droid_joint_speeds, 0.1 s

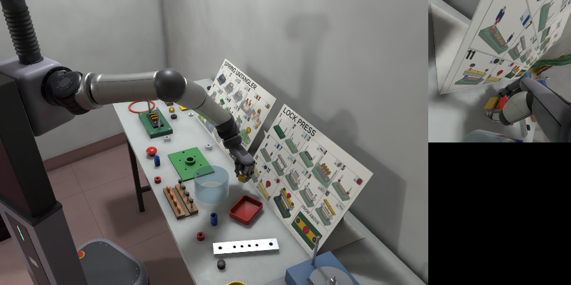R joints 119 63 11 81 75 61 -68, 381 -544 61, -20 0 -98, -1 -100 0, 14, tips 13 19 105, 12 55 106, 6 37 53, -8 36 48. Torso joints 809. Base. Camera -472 -1062 887, 66 49 -57, 59 -81 -2

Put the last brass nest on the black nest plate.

[0.77, 0.06, -0.27, 0.57, -0.18, 0.37, -0.03, 1.00, 0.000, 0.000, 0.000, 0.000, 0.000, 0.000, 0.000, 0.000, 0.000, 0.000, 0.000, 0.000, -0.001, 0.000, 0.000, 0.00]
